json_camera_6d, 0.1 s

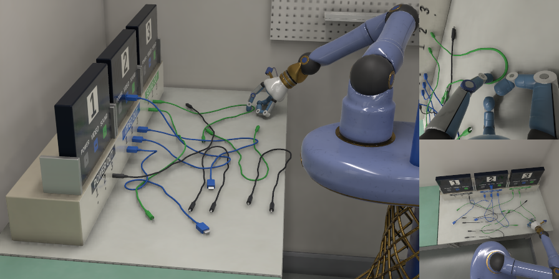R 138 -106 2203, -74 56 36, 66 71 24, 9, tips 0 0 147, 16 9 108, -16 9 108. Base. Camera 1645, 1 -91 -42
{"arm": {"position": [0.138, -0.106, 2.203], "rotation": [0.121, -0.419, 0.900, 0.660, 0.711, 0.243], "gripper": 0.009, "thumb": [0.000, 0.000, 0.147], "index": [0.016, 0.009, 0.108], "middle": [-0.016, 0.009, 0.108]}, "base": [0.000, 0.000, 0.000]}

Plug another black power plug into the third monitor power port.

{"arm": {"position": [0.156, -0.109, 2.212], "rotation": [0.120, -0.419, 0.900, 0.660, 0.711, 0.243], "gripper": 0.010, "thumb": [0.000, 0.001, 0.146], "index": [0.016, 0.009, 0.108], "middle": [-0.016, 0.010, 0.108]}, "base": [0.000, 0.000, 0.000]}
